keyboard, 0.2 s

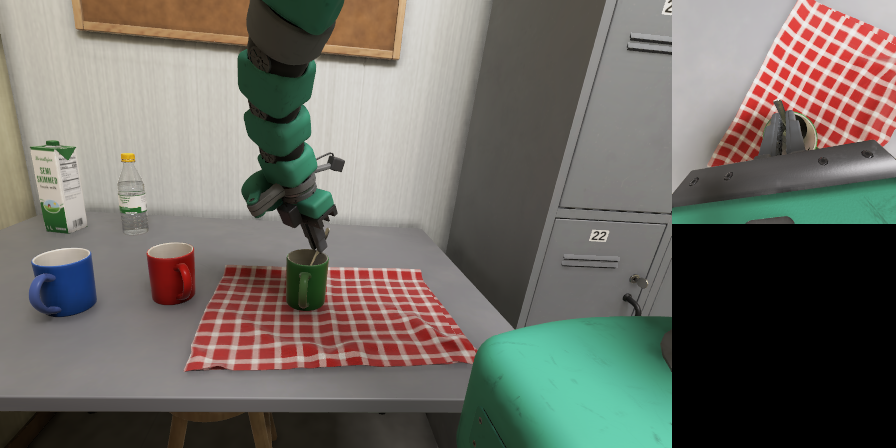R -16 243 623, 30 89 34, 74 0 -67, 7. Camera 362, 2 31 95, 100 -8 0

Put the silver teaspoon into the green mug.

> f4 x7
